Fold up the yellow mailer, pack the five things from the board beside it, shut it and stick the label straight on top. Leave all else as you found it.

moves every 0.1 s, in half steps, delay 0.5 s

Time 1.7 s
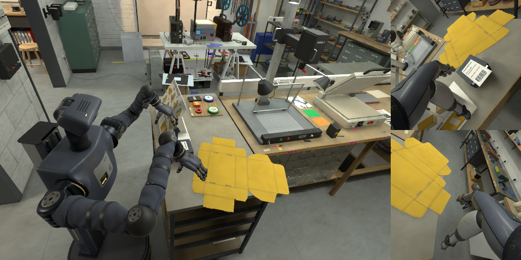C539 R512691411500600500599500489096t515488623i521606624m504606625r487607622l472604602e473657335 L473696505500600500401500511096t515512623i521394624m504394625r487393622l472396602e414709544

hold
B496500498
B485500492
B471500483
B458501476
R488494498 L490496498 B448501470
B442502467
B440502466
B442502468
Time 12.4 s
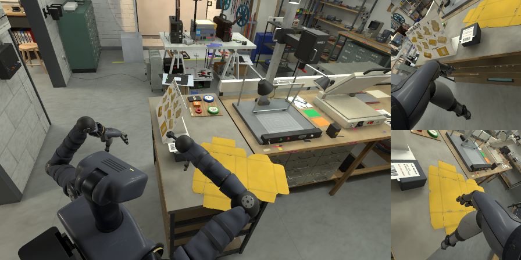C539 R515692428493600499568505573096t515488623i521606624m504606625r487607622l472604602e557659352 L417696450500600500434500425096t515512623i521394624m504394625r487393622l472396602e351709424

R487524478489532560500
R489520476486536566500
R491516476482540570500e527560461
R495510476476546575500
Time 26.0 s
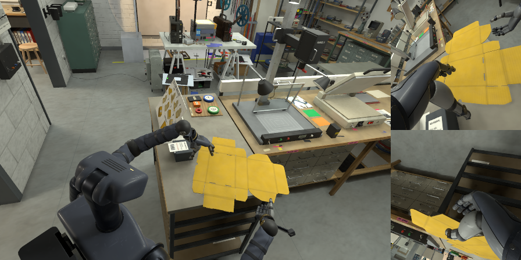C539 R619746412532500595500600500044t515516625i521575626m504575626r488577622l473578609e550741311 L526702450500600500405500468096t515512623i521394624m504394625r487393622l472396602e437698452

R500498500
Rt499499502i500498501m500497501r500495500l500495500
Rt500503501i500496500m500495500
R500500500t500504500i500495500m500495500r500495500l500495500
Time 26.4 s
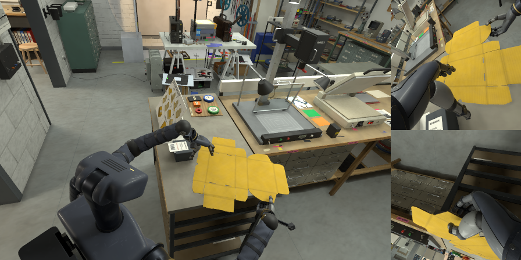C539 R621746417532500595500600500029t516526623i521568625m504571625r488573622l472575609e551739316 L526702450500600500405500468096t515512623i521394624m504394625r487393622l472396602e437698452

Rt500505500i500495500m500495500r500495500l500495500
Rt500505500m500495500r500495500l500495500
Ri500495500m500495500r500495500l500495500
Rt500504500i500495500m500495500r500495500l500495500
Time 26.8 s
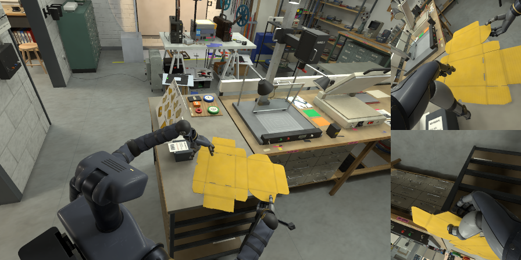C539 R621746417533500595500600500028t515525625i521567625m504569625r488569622l472571609e551739316 L526702450500600500405500468096t515512623i521394624m504394625r487393622l472396602e437698452

Rt500505500i500495500m500495500r500495500l500495500
Rt500505500i500494500m500495500r500495500l500495500
Rt500505500i500494500m500495500r500494500l500495500
Rt500505500i500494500m500495500r500494500l500495500
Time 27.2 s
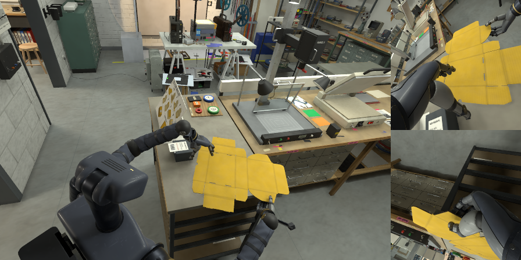C539 R621746417533500595500600500017t515531625i521562625m504563625r488563622l472565609e551739316 L526702450500600500405500468096t515512623i521394624m504394625r487393622l472396602e437698452

Rt500505500i500500499m500494500r500494500l500495500
Rl501496500
Rt502517493i499490496m500496497r500497499l501494500
Rt504533483i498481493m501492495r501494497
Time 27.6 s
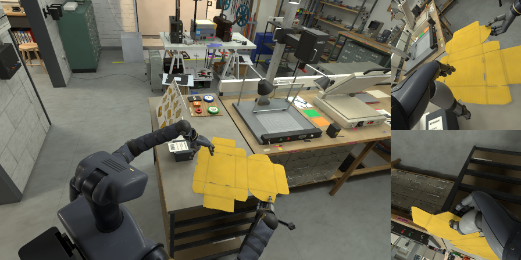C539 R621746417533500595500600500005t515536625i521556626m504556626r488557622l472559609e551739316 L526702450500600500405500468096t515512623i521394624m504394625r487393622l472396602e437698452

Rt506543472i498475488m501488492r501492496l501496499
Rt506542473i496477488
R500500498t505543473i493477488m500489494r501494497
R502500496i496475487
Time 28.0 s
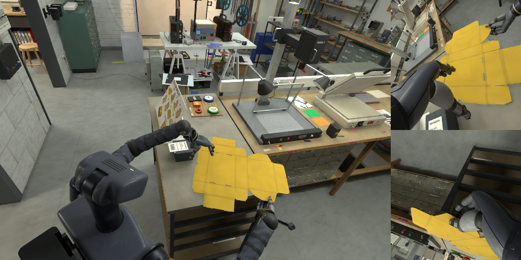C539 R621746417533500595500600500000t515539625i521552625m504553626r487553622l472552609e551739316 L526702450500600500405500468096t515512623i521394624m504394625r487393622l472396602e437698452

R504502492
R504500488
R506500486500498502500
R508500484
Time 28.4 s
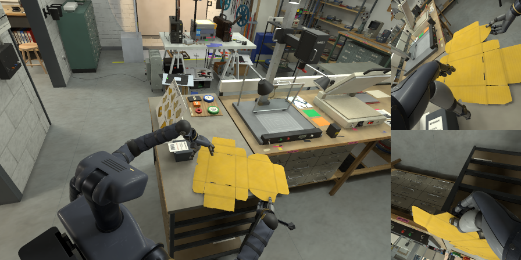C539 R621746417533500595500600500000t516540624i522552626m504552625r487551622l473550609e551739316 L526702450500600500405500468096t515512623i521394624m504394625r487393622l472396602e437698452

R510500484500498500500
R508500484
R508500482500498500500e508496482
R508500482500496502500
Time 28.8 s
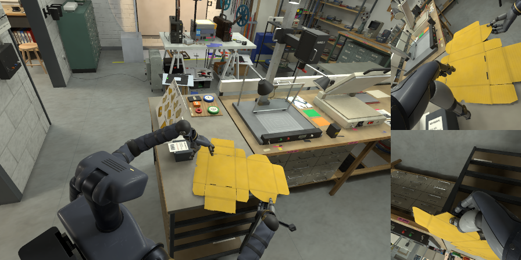C539 R622746415532500595500600500000t516540624i522552626m504552625r487551621l473550609e552739314 L526702450500600500405500468096t515512623i521394624m504394625r487393622l472396602e437698452

R510500484
R512500486502496500500
R514500486500496500500i497474486m501490495r501495498l500499500
R514500486500496502500
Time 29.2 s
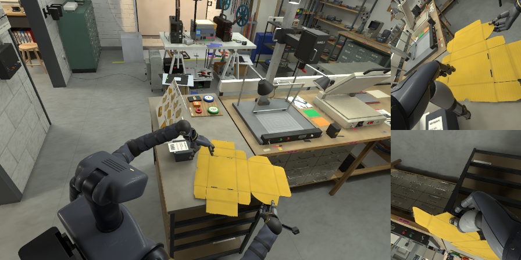C539 R624747411531500595501600500000t516540624i522552626m504552625r488551621l473550609e553738311 L526702450500600500405500468096t515512623i521394624m504394625r487393622l472396602e437698452

R514498486500494502500
R514500488500494500500
R514500490500494500500
R514500490500494500500
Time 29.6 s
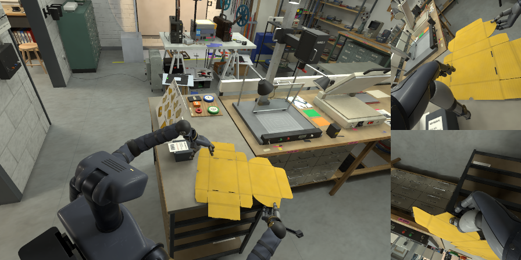C539 R626747408528500596500600500000t516540624i521552626m504552625r488551621l473550609e554737309 L526702450500600500405500468096t515512623i521394624m504394625r487393622l472396602e437698452

R516500492500492500500
R516500494500490502500
R516500494500490502500t505541474i498473485l501498499
R514498498500492500500
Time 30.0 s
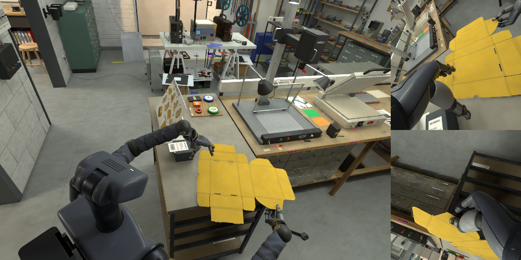C539 R629747405523500597500600500000t516540624i521552626m504552625r488551622l472550609e556735309 L526702450500600500405500468096t515512623i521394624m504394625r487393622l472396602e437698452

R512500500500492500500
R510498502500492502500
R510498504500492502500
R508500504500490500500
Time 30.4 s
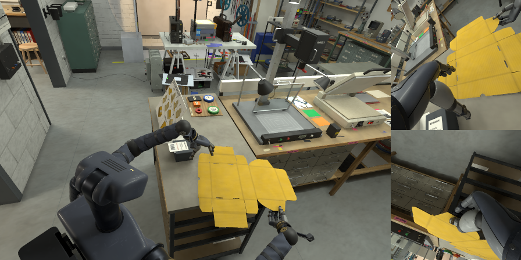C539 R632747404518500598500600500000t516540624i521552626m504552625r488551622l472550609e559732310 L526702450500600500405500468096t515512623i521394624m504394625r487393622l472396602e437698452

R506500506500490500500
R504498508500490502500
R504498508500490502500
R504498510500492500500
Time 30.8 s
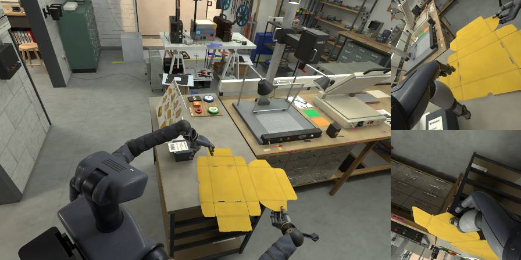C539 R635747404512500599500600500000t515540624i521552626m504552625r488551622l472550609e561729313 L526702450500600500405500468096t515512623i521394624m504394625r487393622l472396602e437698452

R504500512500492500500
R500500514500492502500
R498498514500492502500
R496498512500492500500
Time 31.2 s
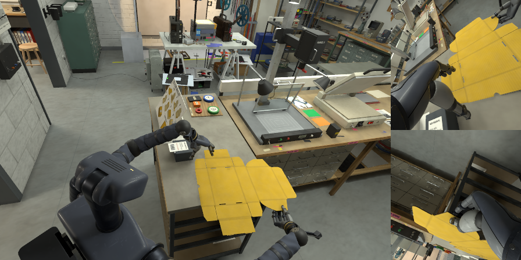C539 R636747406504500600500600500000t515540624i521552626m504552625r488551622l472550609e563724317 L526702450500600500405500468096t515512623i521394624m504394625r487393622l472396602e437698452

R498498510500492500500
R498500510500494502500
hold
R498500502
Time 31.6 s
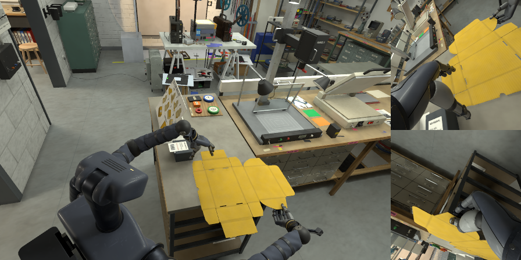C539 R636747409498500600500600500000t515540624i521552626m504552625r488551622l472550609e565720322 L526702450500600500405500468096t515512623i521394624m504394625r487393622l472396602e437698452

hold
Rt505541475i498472484m500491495
hold
hold
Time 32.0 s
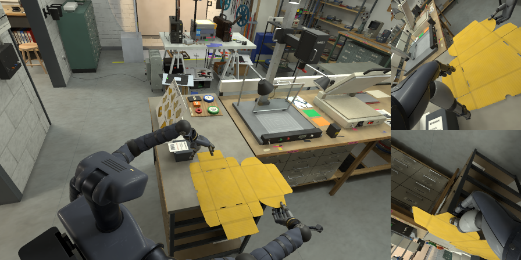C539 R635747411494500600500600500000t515540624i521552626m504552625r488551622l472550609e566716325 L526702450500600500405500468096t515512623i521394624m504394625r487393622l472396602e437698452

hold
hold
hold
L506510496t500496501i500502501m500501500r500504500l500502501
R498498502500498500500 L514520494t500484504i500508503m500505501r500506500l500504502
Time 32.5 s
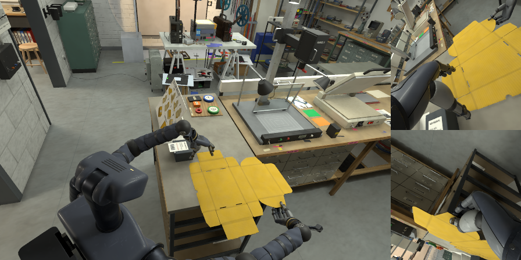C539 R635747411494500600500600500000t515540624i521552626m503552625r488551622l472550609e566716325 L526702450500600500405500468096t515512623i521394624m504394625r487393622l472396602e437698452

L522530491t500494501i500507501m500507500l500505503
R500500500 L528534489t500492500i500508500m500508500r500508500l500506503
L534542487t500495499i500506499m500511500r500512500l501506503
L538546485t500494499i500505498m500512500r500512500l501508503
L538546487500498500500t500494499i500508499m500512500r500512500l500508503
L538544489t500492500i500511500m500512500r500512500l500509502
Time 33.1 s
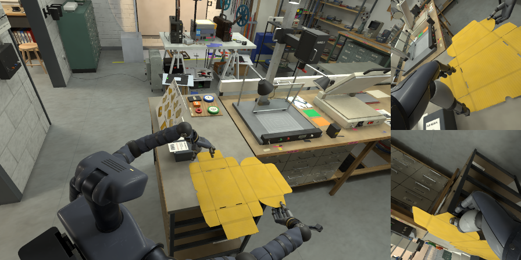C539 R635746411493500600500600500000t515540624i521552626m503552625r488551622l472550609e566716325 L529706449500600500405500468086t515502626i521402627m504398626r488399622l472399604e438699451

L538544485t500489500i500512500m500512500r500512500l500514501
L538542485t500489500i500512500m500512500r500512500l500512500e522510485
L540544485t500491500i500512500m500513500r500512500l500510500
Ri497471483m502491495 L540546483t500497500i500505500m500506500r500505500l500504500
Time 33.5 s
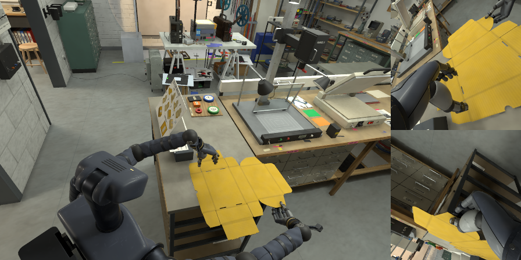C539 R635747411493500600500600500000t515540624i521552626m503552625r488551622l472550609e566715326 L536715446500600500406500467068t515495625i521411625m504413626r488413622l473409608e443703448

L536548485t500497500i500505500m500506500r500505500l500504500
L530546487502498498500t500496500i500506500m500506500r500505500l500504500
L520546492t500495500r500505500l500504500
L510546496t500494500i500506500m500506500r500505500l500505500
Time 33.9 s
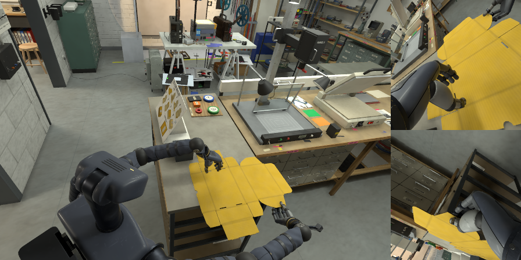C539 R635747411493500600500600500000t515540624i521552626m503552625r488551622l472550609e566715326 L545725443500600500406499467040t515483625i521426626m504428626r488429622l472424609e448706444

L502538498500500500500t500494500i500506500m500506500r500505500l500505500
L500530500t500494500i500506500m500506500r500505500l500506500
L500520500t500494500i500506500m500506500r500505500l500506500
L500512500t500494500i500506500m500506500r500505500l500506500
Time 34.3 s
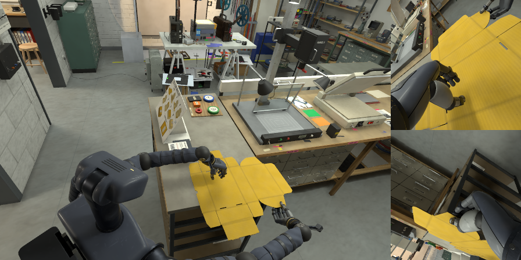C539 R635747411493500600500600500000t515540624i521552626m504552625r488551622l472550609e566715326 L552735440500600500406500466028t515478625i521434626m504436626r488435622l472429610e452710440

L500510500t500494499i500506499m500506499r500505500l500506500
L500510500t500494499i500507499r500506500l500506500
Rt504540476i497471483m501492496 Lt500494500l500506500
L500510500m500501500l501505500
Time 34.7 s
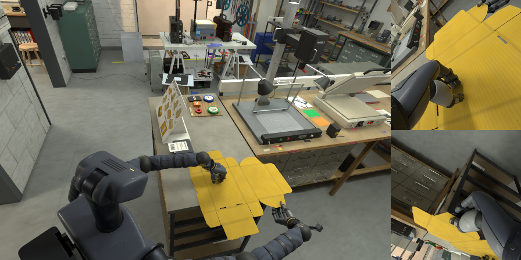C539 R635747411493500600500600500000t515540624i521552626m504552625r488551622l472550609e566715326 L552742440500600500406500466012t515470625i521441626m504444626r488442622l472437610e451714439

Lt500494500
Lt500491499
Lt501486496i500504499m500503499
Lt504469486i499514494m500507496
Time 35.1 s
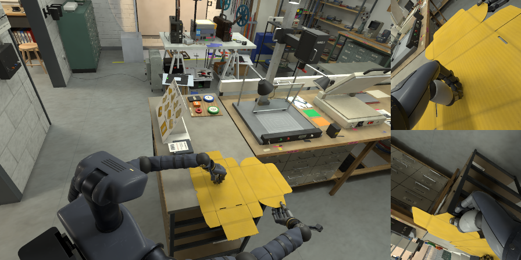C539 R635747411493500600501600500000t515540624i521551626m504552625r488552622l473551609e566715326 L552743440500600500406500466002t515466625i521448625m504449625r487448622l472444610e451714439

R500500502 Lt506457475i498521489m501511494
R500492502500500498500 Lt507459474i497523488m501510494
R498484502502500494500 Lt507463476i496521488
R498476500504502488500 Lt508466477
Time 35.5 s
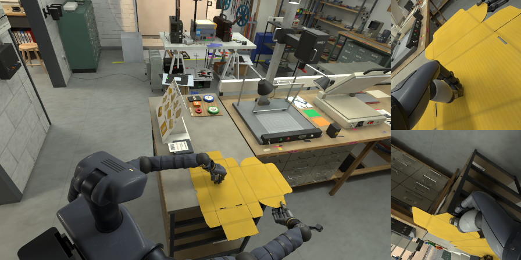C539 R635746410493500600501600500000t515540624i521551625m505552625r488552622l473551609e566715326 L552743440500600500406500466000t515462625i521450625m504450625r488449622l473447610e452714438

R496470500504500486500 L496508504i497522488
R494464500506500484500
R492460500506500482500
R490462500506500480500 L498508502
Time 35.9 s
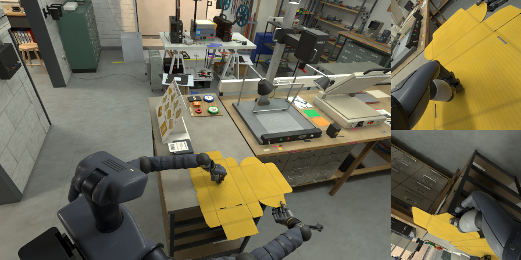C539 R635745411493499600503600501000t515540624i521551625m505552625r488552622l473551609e566717324 L553743440500600500406500466000t514452622i522451625m506451625r488449622l473447610e452714438

R490460502508500480500
R488462500508500482500
R486462498506500482500
R482464498506500482500t505541475m499493497e495514472
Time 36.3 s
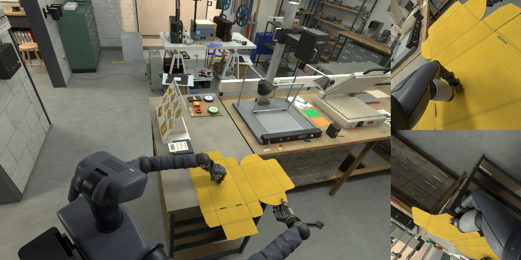C539 R634738410493497600517598504000t515540624i521551625m505552625r488552622l472551609e564722319 L552743440501600500406501466000t514452622i522451625m507451625r488449622l473447610e451714439

R480464498508500482500
R478466499508498482500
R478468497506498480500 L500512500
R476470497506500480500
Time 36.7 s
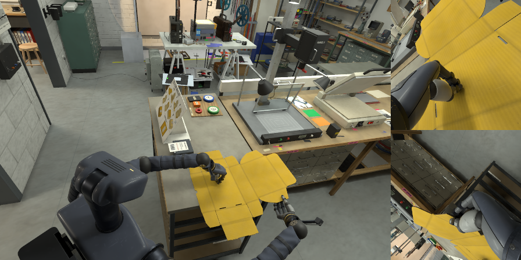C539 R631728410493494600534594508000t515539624i521550625m505552625r488552622l472551609e562726314 L552743440501600500406501466000t514453622i522452625m507451625r488449622l473447610e451714439

R474470497506500482500
R472472497508500482500
R470472497508500482500
R468474497506500482500
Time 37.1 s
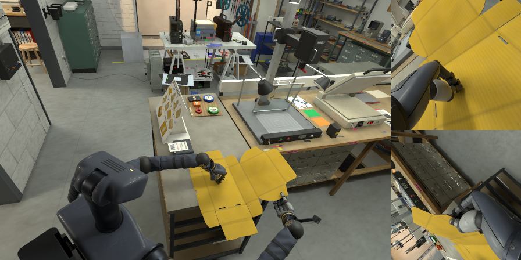C539 R628722408491491599547587512000t515539624i521550625m504552625r487553622l472551609e561730309 L552743440501600500406501466000t514453622i522452625m507451624r488449622l473447610e451714439

R468474497506498482500
R468476497506498482500
R468476495506500482500
R468478495508500482500
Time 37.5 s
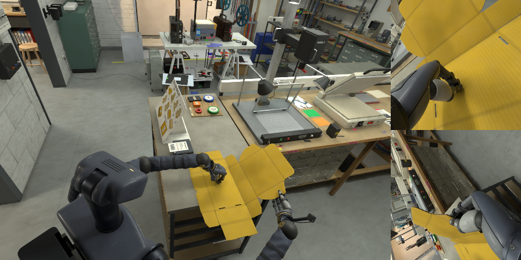C539 R622715407490488599560578516000t514539624i521549625m504552625r487553622l472552609e558733304 L552743440500600500406501466000t514453622i522452625m507451624r488449622l473447610e451714438

R470482497508500482500
R470486497506498482500
R470486497506498482500t507543475
R470486497506500482500
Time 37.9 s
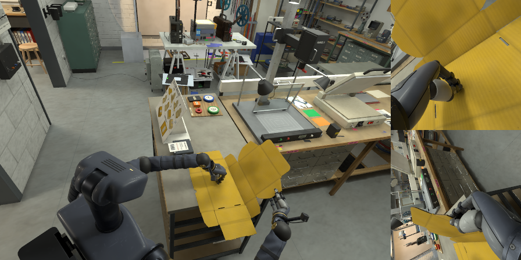C539 R616710405487486598572567518000t514538624i521549625m504552625r487553622l472552610e556736299 L552743440500600500406501466000t514452622i522452625m507451624r488449622l473447610e451714438

R470488497506500484500
R472492497506500484500
R474494499506498486500
R480496498506498488500
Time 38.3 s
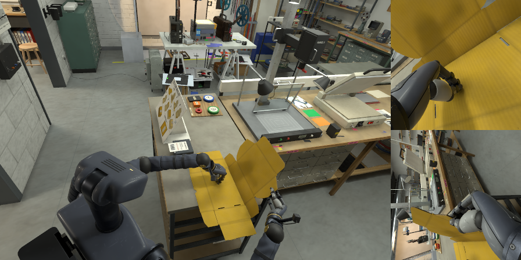C539 R609706403485484598581554521000t514538624i521549625m504552625r487553622l472552610e553739295 L552743440500600500406501466000t514452622i522452625m507451624r488449622l473447610e451714438

R484500500504500492500
hold
hold
hold
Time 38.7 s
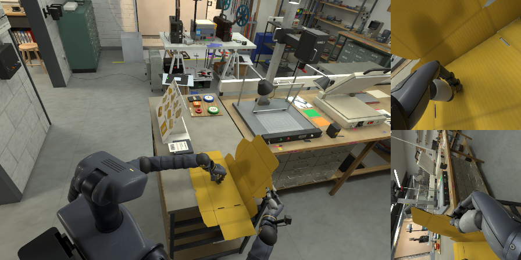C539 R603703402483483597588541523000t514538624i521549625m504552625r487553622l472552610e549742292 L552743440500600500406501466000t514452622i522452625m507451625r488449622l473447610e451714438

R494502502500498498500
R488498502502498494500t508543475m501494497
R482496500504500492500
R478496499504500490500
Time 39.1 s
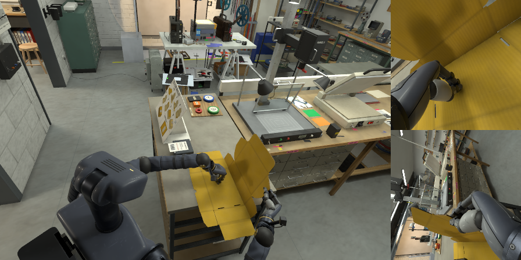C539 R601703401482482597590537524000t514538624i521549625m504552625r487553622l472552609e548743291 L552743440500600500406501466000t514452622i522452625m507451625r488449622l473447610e451714438

R472496499504500486500
R470496499504500482500
R468498497506500482500
R466500497506498482500
